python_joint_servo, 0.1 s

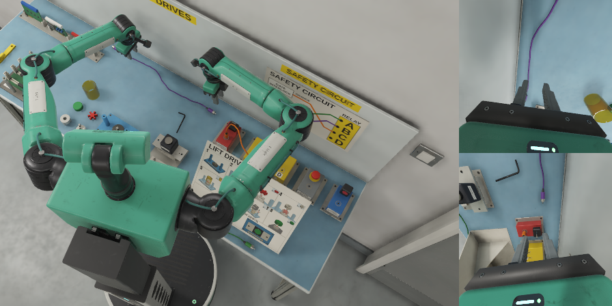R joints 88 26 -95 91 -92 93 -14, 600 -107 211, -7 -14 -99, 98 -19 -4, 31. L joints 77 36 -90 65 -104 73 -73, 753 325 113, 14 7 -99, -96 26 -12, 31. Torso joints 775. Base. Camera -225 -334 1637, 39 8 -92, 28 -96 4
right.servo_j([1.528, 0.449, -1.655, 1.590, -1.609, 1.624, -0.239])
right.gripper.move(0.031)
left.servo_j([1.340, 0.636, -1.572, 1.142, -1.820, 1.280, -1.276])
left.gripper.move(0.031)
torso.move(0.775)
base.move(0.000, 0.000, 0.000)

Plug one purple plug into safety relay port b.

right.servo_j([1.487, 0.294, -1.729, 1.408, -1.650, 1.670, -0.191])
left.servo_j([1.359, 0.638, -1.631, 1.078, -1.913, 1.239, -1.301])
torso.move(0.773)
